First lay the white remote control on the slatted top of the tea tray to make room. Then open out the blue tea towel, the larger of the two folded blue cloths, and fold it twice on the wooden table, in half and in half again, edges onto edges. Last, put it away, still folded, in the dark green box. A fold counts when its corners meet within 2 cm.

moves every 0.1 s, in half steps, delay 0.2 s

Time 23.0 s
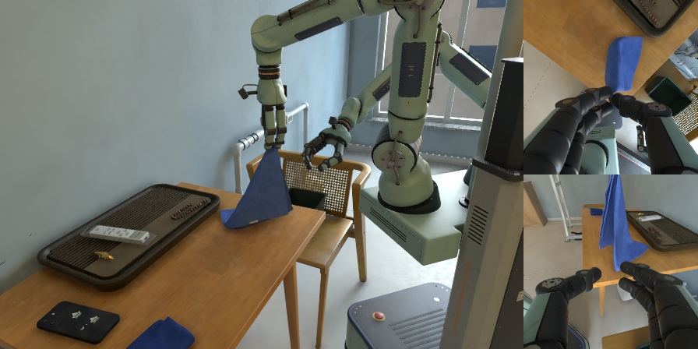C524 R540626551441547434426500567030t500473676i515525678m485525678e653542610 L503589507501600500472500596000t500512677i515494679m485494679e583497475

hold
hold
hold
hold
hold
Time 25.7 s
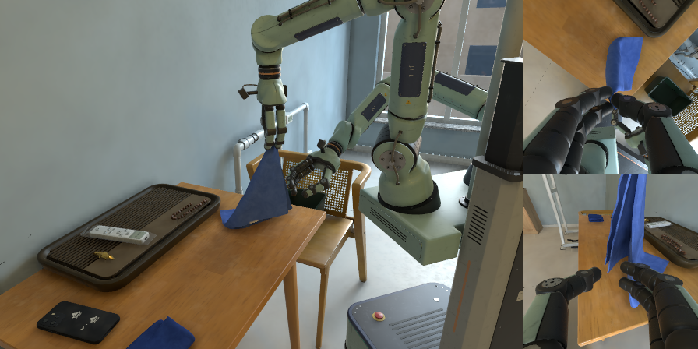C524 R524636520437541434428500569030t500473676i515525678m485525678e634568609 L503589507501600500472500596000t500512677i515494679m485494679e583498475

R474516473
R476516473
R478514475
R486508486
hold
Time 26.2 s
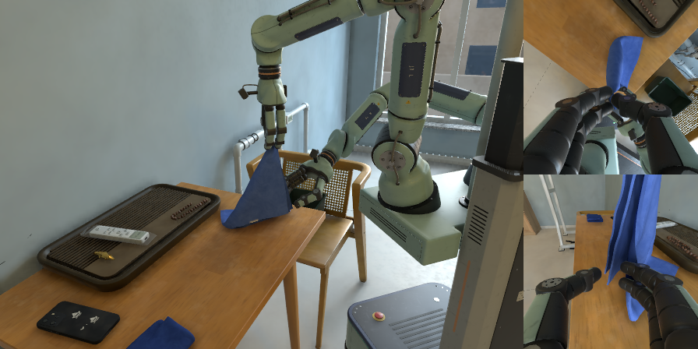C524 R518640513436540434428500570030t500473676i515525678m485525678e628573606 L503589507501600500472500596000t500512677i515494679m485494679e583497475

hold
hold
hold
hold
hold
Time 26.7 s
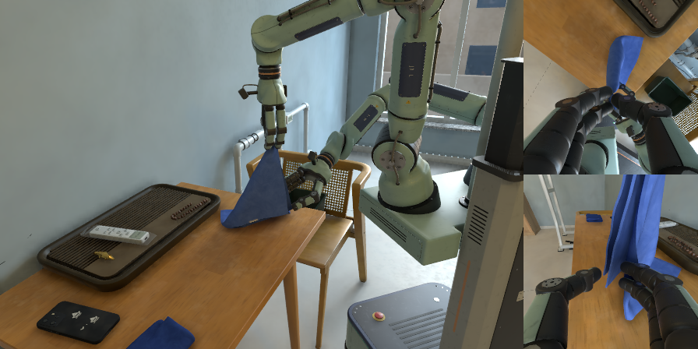C524 R516640512436540434428500570030t500473676i515525678m485525678e626575605 L503589507501600500472500596000t500512677i515494679m485494679e583497475

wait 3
Rt500503500i500498500m500498500
Rt500505500i500496500m500496500
Ri500496500m500496500
Rt500505500i500496500m500496500
Rt500504500i500496500m500496500
Rt500504500i500496500m500496500
Rt500504500i500496500m500496500
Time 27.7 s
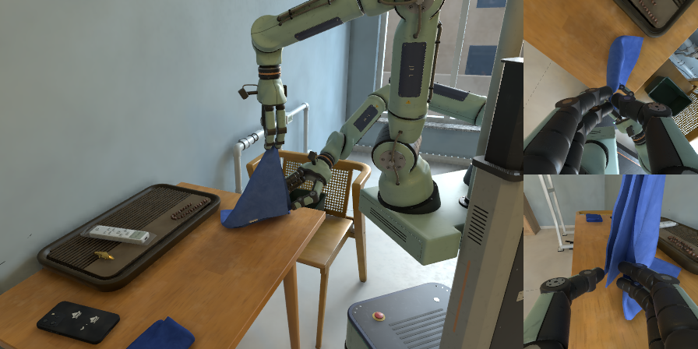C524 R516640512436540434428500570019t500479676i515521678m485521678e626575605 L503589507501600500472500596000t500512677i515494679m485494679e583497475

Rt500504500i500496500m500496500
Rt500504500i500496500m500496500
Rt500504500i500496500m500496500
Rt500504500i500496500m500496500
Rt500504500i500496500m500496500
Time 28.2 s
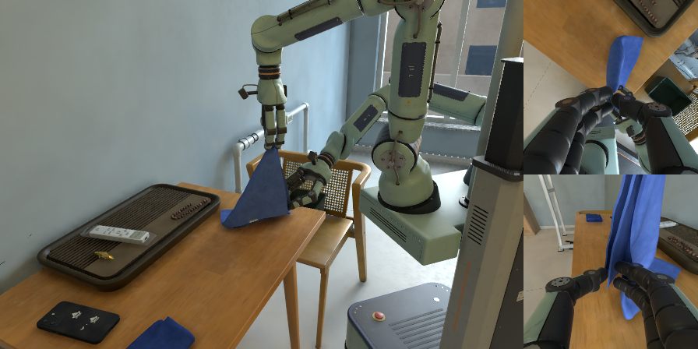C524 R516640512436540434428500570006t500486676i515514678m485514678e626575605 L503589507501600500472500596000t500512677i515494679m485494679e583497475

Rt500504500i500496500m500496500
Rt500504500i500496500m500496500
Rt500504500i500495500m500495500
Rt500505500i500495500m500495500
Rt500506500i500494500m500494500
Rt500503499i500497499m500497499
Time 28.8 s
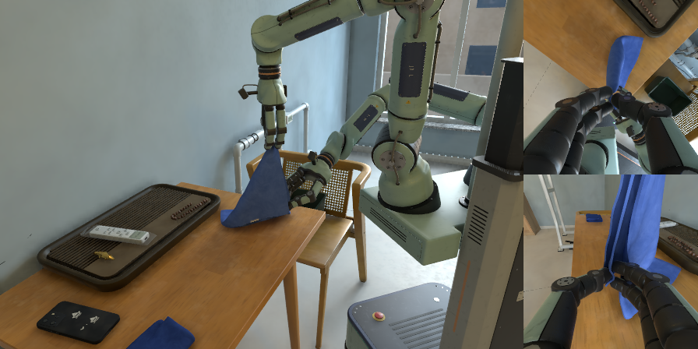C524 R516640512436540434428500570000t500490677i515510678m485509678e626575605 L503589507501600500472500596000t500512677i515494679m485494679e583497475

Rt500508496i500493497m500493497
Rt500513494i500489495m500490495
Rt500514494i500488495m500489495
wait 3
R489488491 L485498480
R477474483 L468498460
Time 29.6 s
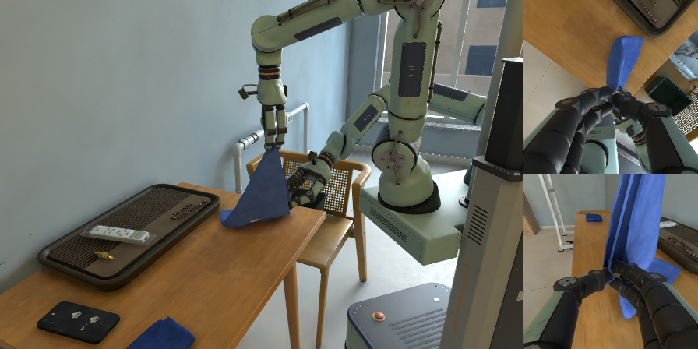C524 R516640512436540434428500570000t500491678i515509679m485508679e626575605 L503589507501600500472500596000t500512677i515494679m485494679e583497475

R468462474 L452500442
R464458471 L446500433
R462456471 L444500429
R462456471 L444500429
R462454471e477448439 L444500431
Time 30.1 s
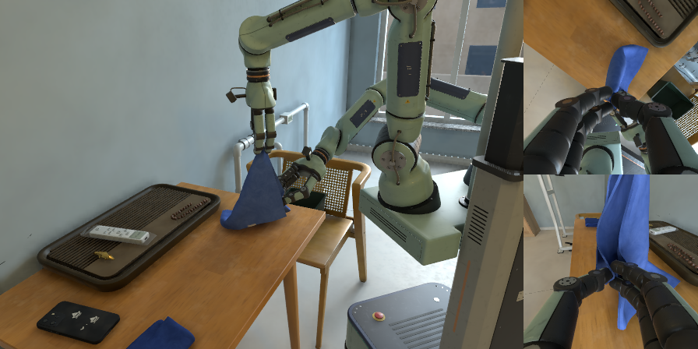C524 R510634508436540434428500570000t500491678i515508679m485508679e622568598 L495589497501600501472500596000t500512677i515494679m485494679e578498476

R462456471 L444498429
R461454469 L446500429
R462458471 L446500433
R469464478 L456500446
R480476485 L468498460
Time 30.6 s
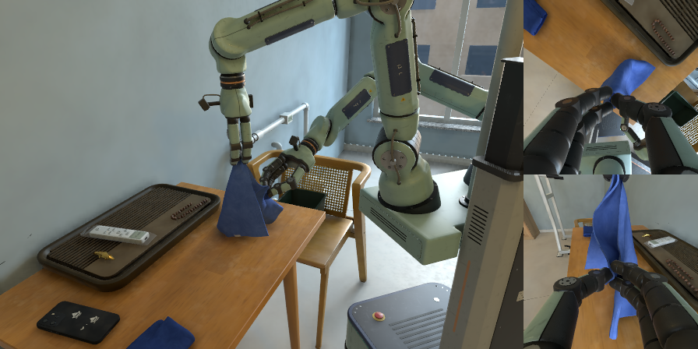C524 R499621499436540434428500569000t500491678i515508679m485508679e615553578 L479589476501600501472500596000t500512677i515494679m485494679e563499482

R489486493 L485498478
hold
hold
hold
hold
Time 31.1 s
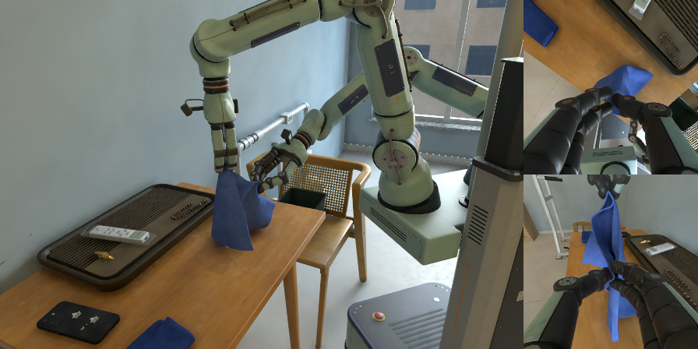C524 R495617497436540434428500570000t500491678i515508679m485508679e614551573 L473589469501600501472500596000t500512677i515494679m485494679e558500484

hold
hold
hold
L500500500
hold
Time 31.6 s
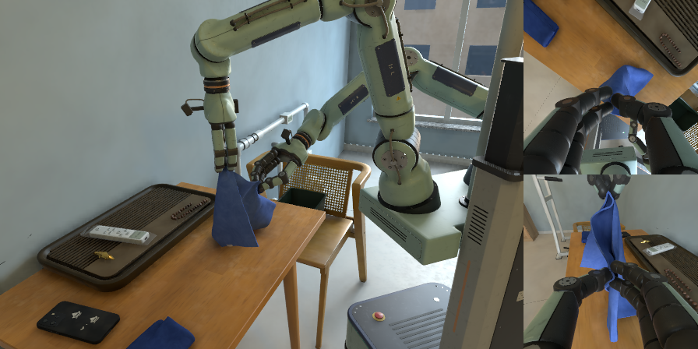C524 R495617497436540435428500570000t500491678i515508679m485508679e614551573 L473589469501600500472500596000t500512677i515494679m485494679e558500484

hold
hold
hold
hold
hold
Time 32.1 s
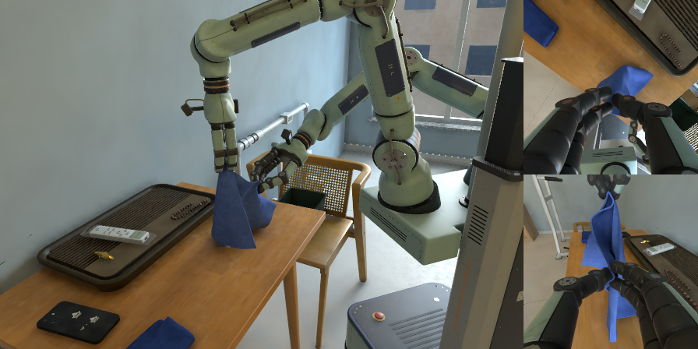C524 R495617497436540434428500570000t500491678i515508679m485508679e614551573 L473589469501600500472500596000t500512677i515494679m485494679e558500484

hold
hold
hold
hold
hold
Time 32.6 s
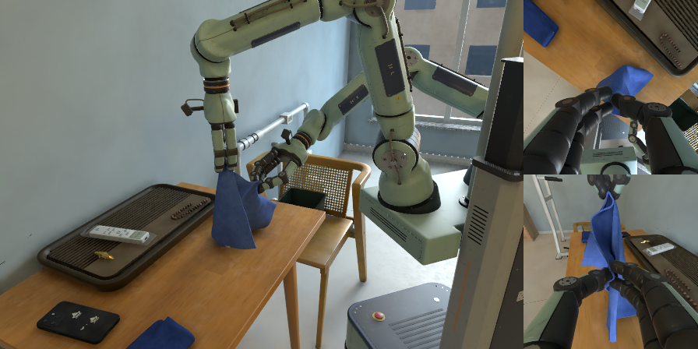C524 R495617497436540434428500570000t500491678i515508679m485508679e614551573 L473589469501600500472500596000t500512677i515494679m485494679e558500484

hold
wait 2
R500500502 L502502500
R502504512 L510522503
R501510524 L519544505
R501514536 L527562506
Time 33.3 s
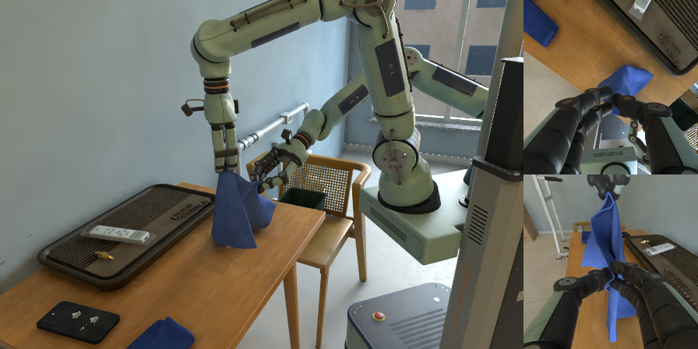C524 R495617497436540435428499570000t500491678i515508679m485508679e614551574 L473591469501600500472500596000t500512677i515494679m485494679e558500483

R500516542 L529572508
R500518546 L530576512
R500518546 L523576519
R501518548 L514576528
R502518544 L503574538
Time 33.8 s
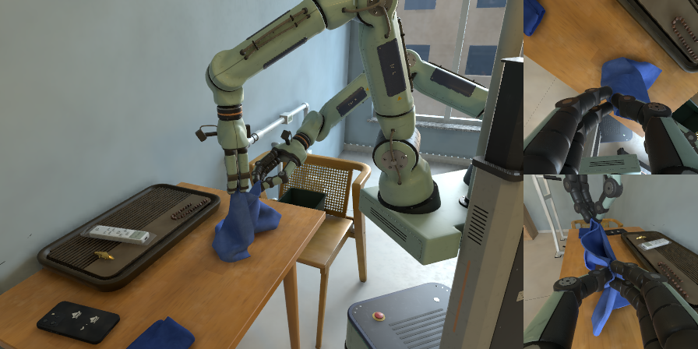C524 R495621508436540435428500570000t500491678i515508679m485508679e615554579 L480609472501600500472500596000t500512677i515494679m485494679e559500483

R500518542 L490568548
R500518542 L481562553
R500516540 L475556556
R501516538 L476554558
R501514538 L474554558
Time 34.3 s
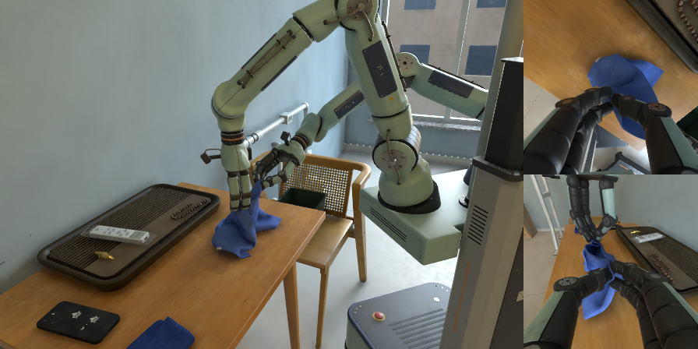C524 R496626519436540435428500570000t500491678i515508679m485508679e617557584 L477626484501600500472500596000t500512677i515494679m485494679e548504489

R501514536 L473552556
R500512530 L478544545
R501510522 L486530532
R502504512 L492516517
hold
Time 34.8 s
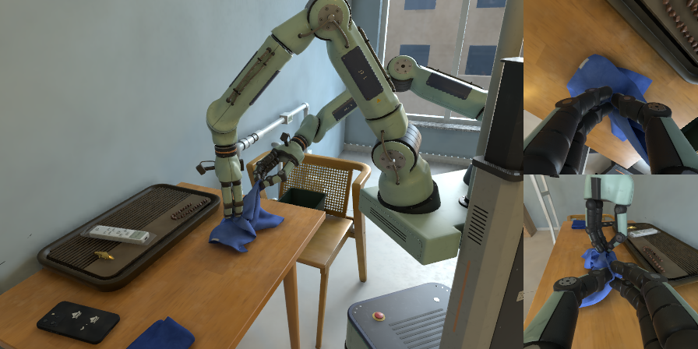C524 R496630527436540435428499570000t500491678i515508679m485508679e617560587 L472639497501600500472500596000t500512677i515494679m485494679e536509497

hold
L502498500
hold
hold
R504502518 L503500520
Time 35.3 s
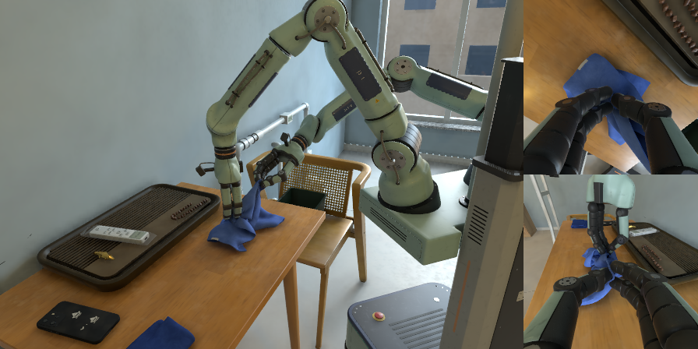C524 R496630528436540435428500570000t500491678i515508679m485508679e618560588 L471639498501600500472500596000t500512677i515494679m485494679e536509497

R507506535 L504502542
R511508553 L507502564
R514510559 L508502570
R514510561 L508502574
R514510559 L508502572
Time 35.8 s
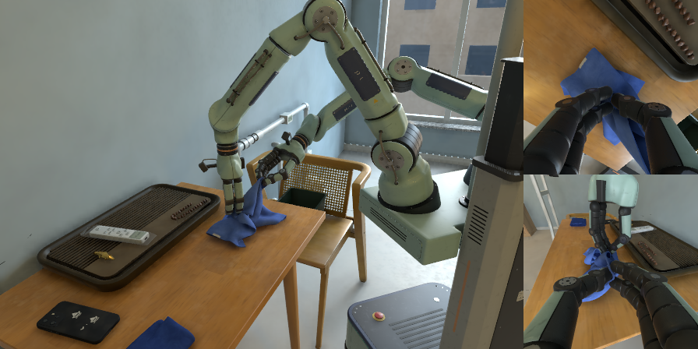C524 R497631535436540435428500570000t500491678i515508679m485508679e619561590 L472640507501600500472500596000t500512677i515494679m485494679e536509499

R511508549 L506502560
R507506535 L504502544
R504504518 L503500524
R501502506 L501500508
hold
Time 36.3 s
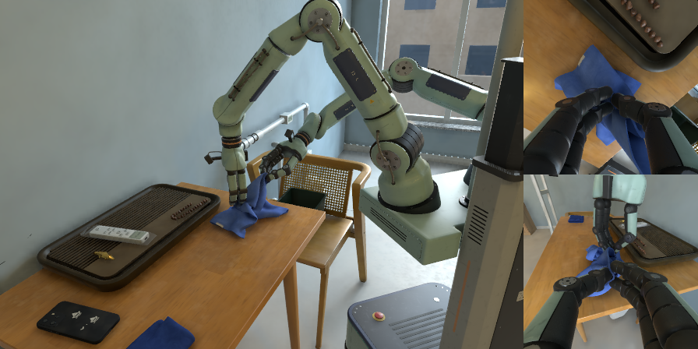C524 R500633548436540434428500570000t500491678i515508679m485508679e623562596 L474640522501600500472500596000t500512677i515494679m485494679e535509504

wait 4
Lt500492497
L500500500t500496498i500501499m500503498
Lt500505499i500491499m500492498
Lt500512500i500484500m500484499
Lt500514500i500483500m500483499
Lt500509500i500489500m500489500
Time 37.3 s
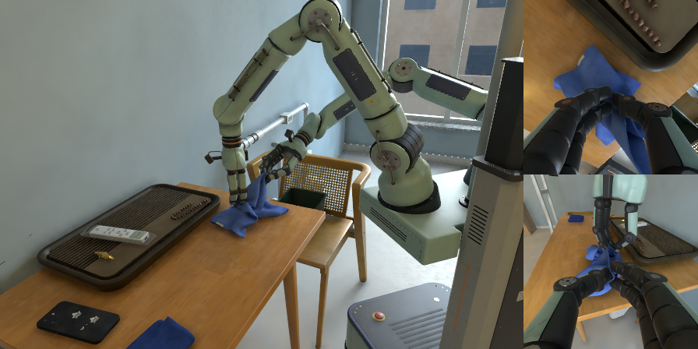C524 R500633548436540434428500570000t500491678i515508679m485508679e623563596 L474640522501600500472500596000t500512676i515492678m485492679e535510504

hold
Li500499500
hold
hold
L503474490
L505450481500502500500
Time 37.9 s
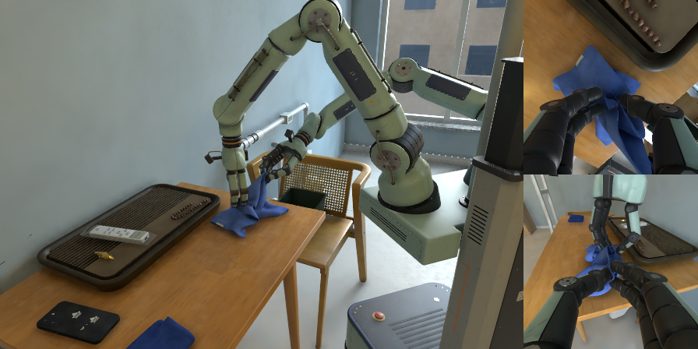C524 R500633548436540434428500570000t500491678i515508679m485508679e623563596 L474640522501600500472500596026t500525676i515476678m485477678e535510504

L506448473500508500500
L506464471500518500500
L504482471500528500500
L504494473500534500500
L505502475500536500500
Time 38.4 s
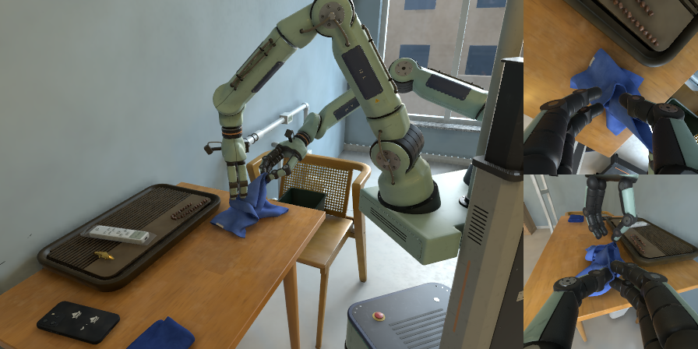C524 R500633548436540434428500570000t500491678i515508679m485508679e623563596 L475631517500600500481500598026t500525676i515476678m485477678e541506498

L505508475500538500500
L505508475500538500500
L506508473500538500500
L504508473498536500500
L504508473498536500500
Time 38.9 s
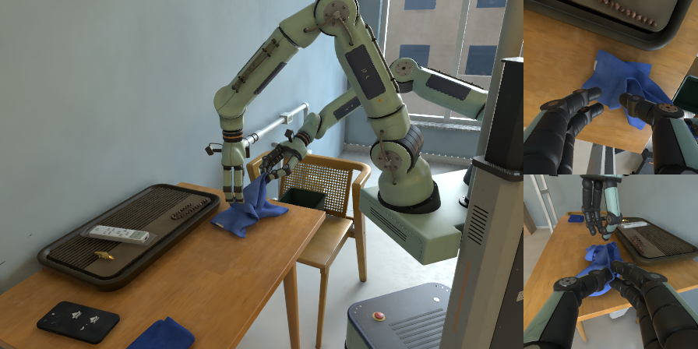C524 R500633548436540434428500570000t500491678i515508679m485508679e623563596 L476632509500600501518499598026t500525676i515476678m485477678e543505495

L504508473500538500500
L506508473500538500500
L504510473500536500500
L504510473500536500500
L504508473500538500500
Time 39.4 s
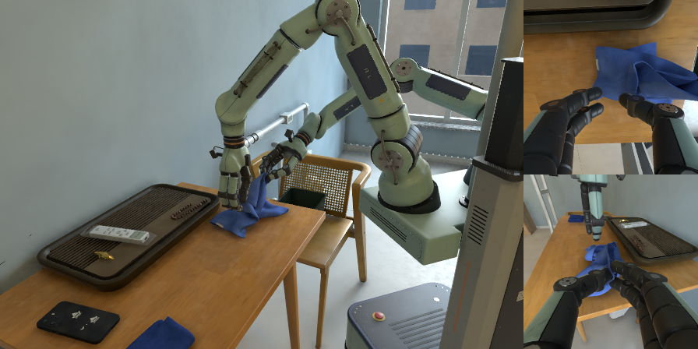C524 R500633548436540434428500570000t500491678i515508679m485508679e623563596 L477635502500600500549500587026t500525676i515476678m485477678e543505494

L505508475500536500500
L503506479500530502500
L504506483500522500500
L503502490500512500500
hold
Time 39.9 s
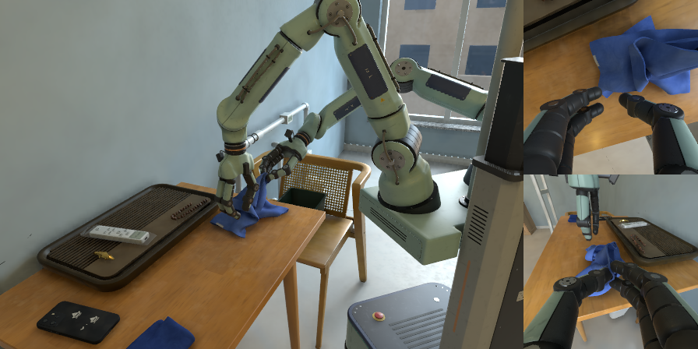C524 R500633548436540434428500570000t500491678i515508679m485508679e623563596 L478637496500600500572500570026t500525676i515476678m485477678e543506493

hold
L500502502500512500500
L500506502500524502500
L500510502498534502500
L500510502498536502500
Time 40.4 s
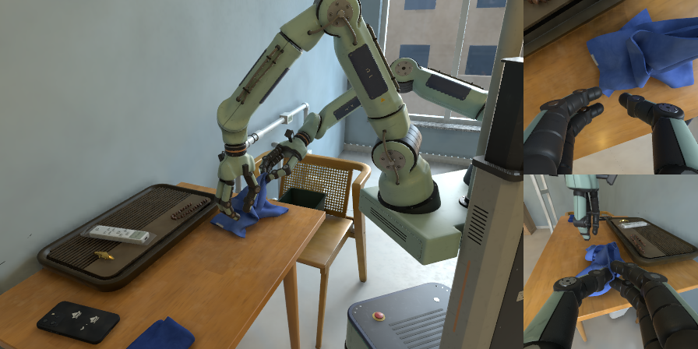C524 R500633548436540434428500570000t500491678i515508679m485508679e623563596 L478637496500600500577500564026t500525676i515476678m485477678e542506493

L502510502498538502500
L502510500500538502500
L502510500500538502500
L500510502498536502500
L500510502498538502500
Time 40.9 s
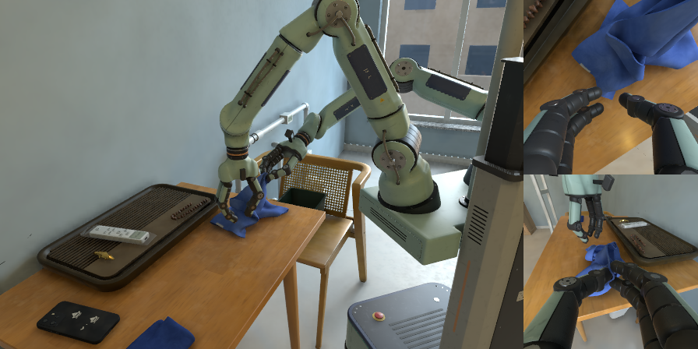C524 R500633548436540434428500570000t500491678i515508679m485508679e623563596 L478640496498600500593502535026t500525676i515476678m485477678e542506494

L500510502500538502500
L500510500500538502500
L500512500498536502500
L502514500498534502500
L502516502500530502500
